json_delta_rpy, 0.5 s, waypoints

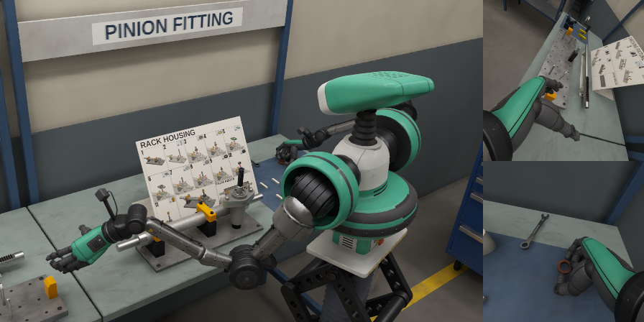R 519 -416 1, 17 46 -87, 94 -35 0, 21, tips 16 22 106, 17 71 107, 6 43 74, -10 40 66, -21 39 59. L 524 608 163, 88 -3 -48, 13 -95 30, 96, tips 15 12 123, 21 -106 124, 4 -106 125, -13 -107 122, -28 -104 102. Base. Camera -489 1260 1091, 51 -71 -49, -78 -62 8

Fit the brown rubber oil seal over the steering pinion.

{"right": {"position": {"x": 0.0, "y": 0.2, "z": 0.5}, "grip": 0.15, "thumb": {"thumb_x": 0.0, "thumb_y": 1.9, "thumb_z": 0.1}, "index": {"index_x": 0.0, "index_y": -4.3, "index_z": 0.1}, "middle": {"middle_x": 0.0, "middle_y": 0.0, "middle_z": 0.1}, "ring": {"ring_x": 0.0, "ring_y": -0.1, "ring_z": 0.0}, "little": {"little_x": 0.2, "little_y": 0.0, "little_z": 0.1}}, "left": {"position": {"x": 0.0, "y": 0.5, "z": -0.3}, "index": {"index_x": 0.0, "index_y": 0.1, "index_z": 0.0}, "middle": {"middle_x": 0.0, "middle_y": 0.1, "middle_z": 0.0}}, "base": {"forward": 0.0, "left": 0.3, "turn_left": 0.0}}
